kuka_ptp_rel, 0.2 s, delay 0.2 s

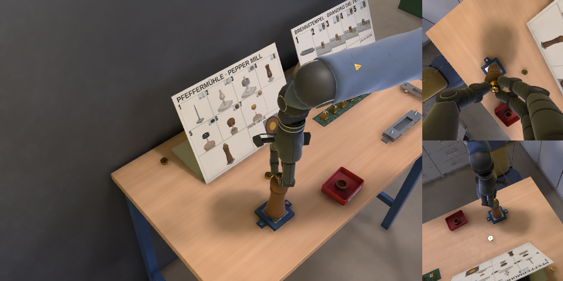R joints 143 37 -128 120 -68 34 -158, 638 -216 189, 0 0 -100, 80 -60 0, 11, tips 0 -16 173, 15 19 176, -15 16 176. Torso joints 530. Base. Camera 237 337 1034, 53 -43 -73, -63 -77 -1

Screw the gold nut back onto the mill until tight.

PTP_REL {A1 -0.69, A2 0.08, A3 0.80, A4 -0.13, A5 -0.82, A6 -0.32, A7 14.91}
GRIP(0.0)
SET_torso({t1 1.6})
